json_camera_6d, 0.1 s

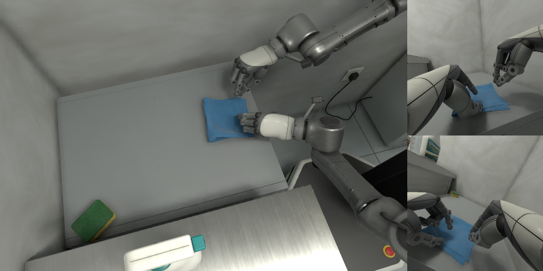R 106 -132 857, -33 67 67, -88 4 -47, 0, tips 17 43 133, 19 56 136, 7 48 74, -11 45 65. L 128 -57 860, -54 -17 82, 84 0 55, 12, tips 15 -30 134, 16 -70 135, 7 -47 80, -11 -43 71. Camera 1504, 1 -41 -91
{"right": {"position": [0.106, -0.132, 0.857], "rotation": [0.341, 0.742, -0.577, -0.881, 0.038, -0.472], "gripper": 0.000, "thumb": [0.017, 0.043, 0.133], "index": [0.019, 0.056, 0.136], "middle": [0.007, 0.048, 0.074], "ring": [-0.011, 0.045, 0.065]}, "left": {"position": [0.128, -0.057, 0.860], "rotation": [0.095, -0.986, -0.138, 0.836, 0.004, 0.549], "gripper": 0.012, "thumb": [0.015, -0.030, 0.134], "index": [0.016, -0.070, 0.135], "middle": [0.007, -0.047, 0.080], "ring": [-0.011, -0.043, 0.071]}}

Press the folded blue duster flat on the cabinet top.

{"right": {"position": [0.106, -0.132, 0.857], "rotation": [0.341, 0.742, -0.577, -0.881, 0.038, -0.472], "gripper": 0.000, "thumb": [0.018, 0.045, 0.133], "index": [0.019, 0.054, 0.135], "middle": [0.007, 0.048, 0.073], "ring": [-0.011, 0.045, 0.065]}, "left": {"position": [0.128, -0.057, 0.860], "rotation": [0.095, -0.986, -0.137, 0.836, 0.004, 0.549], "gripper": 0.012, "thumb": [0.015, -0.031, 0.134], "index": [0.016, -0.070, 0.135], "middle": [0.007, -0.047, 0.080], "ring": [-0.011, -0.044, 0.071]}}
